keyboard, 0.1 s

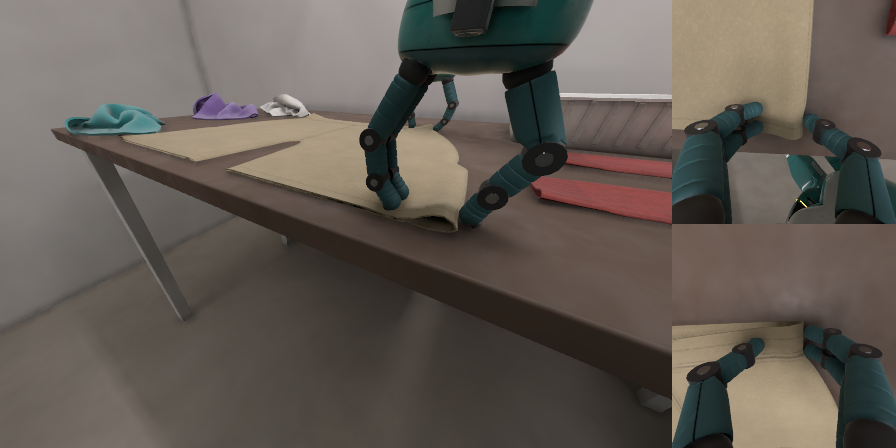R 218 80 595, 1 100 4, 84 1 -54, 44, tips 0 -31 145, 12 30 146, -12 31 146. L 81 80 169, -1 100 1, 84 1 -54, 44, tips 0 30 145, 12 -31 146, -12 -31 146. Base. Head -22 32. Camera 97, 0 53 85, 100 0 0

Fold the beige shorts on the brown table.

R> a1 x36 thumb 0 7 -2 index 0 -6 -1 middle 0 -5 -1 L> a1 w1 x15 thumb 0 -10 -3 index 0 8 -2 middle 0 8 -2
